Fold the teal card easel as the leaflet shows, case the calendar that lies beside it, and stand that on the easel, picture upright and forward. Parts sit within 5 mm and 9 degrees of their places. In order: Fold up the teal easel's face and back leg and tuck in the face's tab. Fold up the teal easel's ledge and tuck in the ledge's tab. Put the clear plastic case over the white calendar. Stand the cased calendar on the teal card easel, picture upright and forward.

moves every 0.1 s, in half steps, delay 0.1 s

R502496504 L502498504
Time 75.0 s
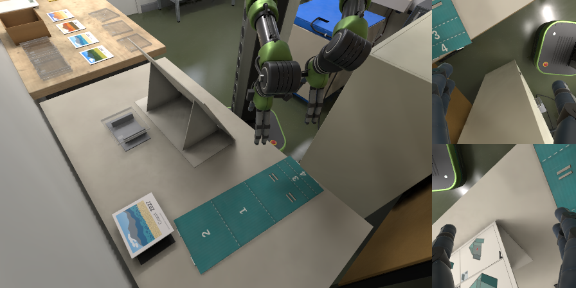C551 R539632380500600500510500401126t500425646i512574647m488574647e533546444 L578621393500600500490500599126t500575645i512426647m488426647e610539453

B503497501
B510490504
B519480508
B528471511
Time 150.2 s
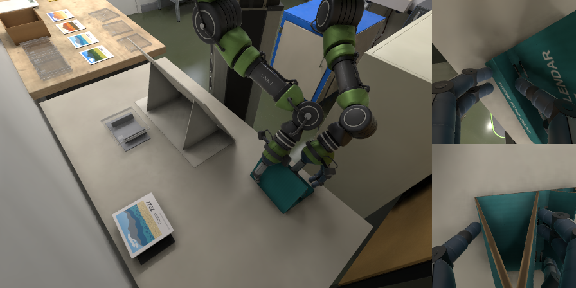C551 R549656347500600499584501555075t500460646i512552646m488552647e505565409 L580654340500597476400500498027t500522644i512478645m488479646e596568434

R502500499500500500500t500488499i500503500m500503500 L494508502500504500500t500503501m500497501
Rt500491499i500499500m500499500
Ri500496500m500496500 L480538515
Ri500495500m500495500
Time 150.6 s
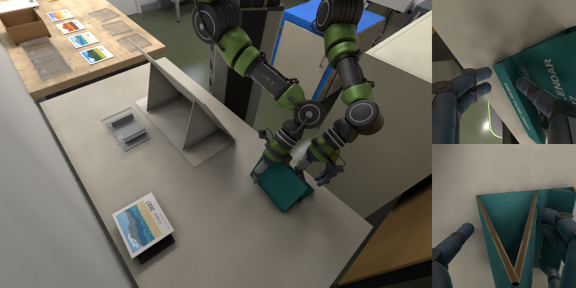C551 R550655346500600500584501555090t500449645i512555646m488555647e505565408 L581654340500597476400499498033t500525645i512476647m488476647e596568434

L499502503
R497498503 L504494500
R497488503 L515470494
R497470503 L526444485
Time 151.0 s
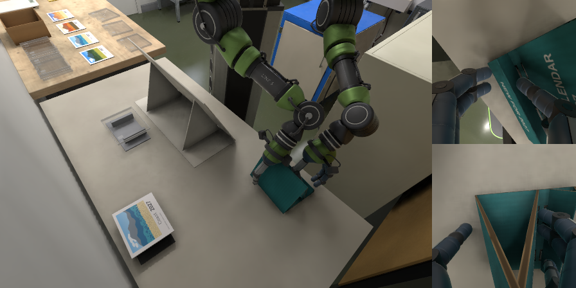C551 R550655347500600499584501555086t500448645i512551646m488552647e505565409 L581654340500597476400499499033t500525645i512476647m488476647e596568434

R496438502 L537420474
R497410503 L544406466
R497390503 L547396461
R491386499500504500500 L543396458499502498500
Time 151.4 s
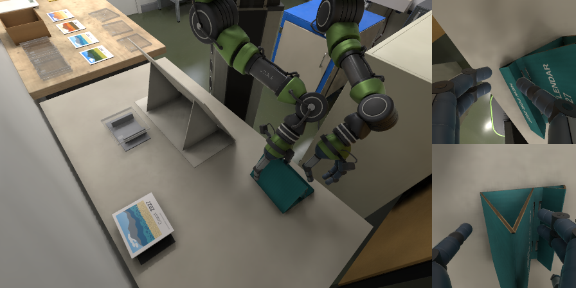C551 R549645347500600499584501555086t500448645i512551646m488552647e501566412 L587641335499597476400499499033t500525645i512476647m488476647e597568433

R475398491497512499500 L530404457497508499500
R448416478497526497500 L509420459493520499500
R412444461495542493500 L478442464486536497500
R382468445494556492500 L451462471479550496500
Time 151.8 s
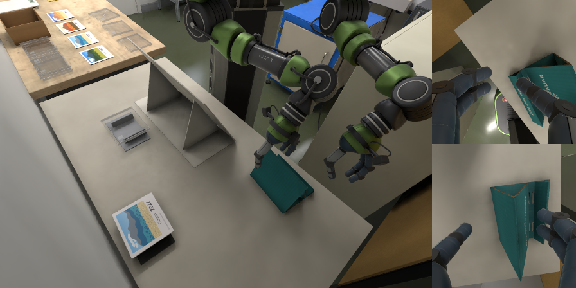C551 R545628344501600498588500547086t500448645i512551646m488552647e497567414 L592625328498596474400500505033t500525645i512476647m488476647e598567427

R366484439494566490500 L433476474474558496500
R360490444494570490500 L425482477471562497500
R362494456495572487500 L424488480471564497500
R366496469496572484500 L422490480469566498500
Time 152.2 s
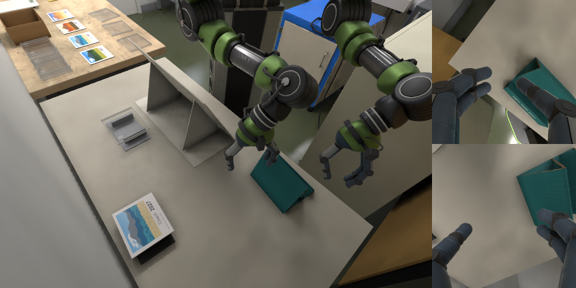C551 R523625334506600493599495512086t500448645i512551646m488552647e492567414 L581621323490592461407506537033t500525645i512476647m488476647e597566424

R375504481499570481500 L421492483467566499500
R387510489500570478500 L420492484466564501500
R403520497503568475500 L418494486466564501500
R415526503503566471500 L418496486463562500500
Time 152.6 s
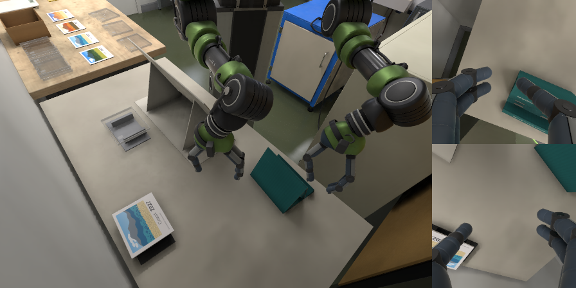C551 R503626330515598489594483472086t500448645i512551646m488552647e489568415 L567620319474584451427517567033t500525645i512476647m488476647e595566421

R422530506504566468500 L422502489461560499500
R426530509502566469500 L424506490459560500500
R422528511503566471500 L428508489459558500500
R415526514501568476500 L430508488456558499500
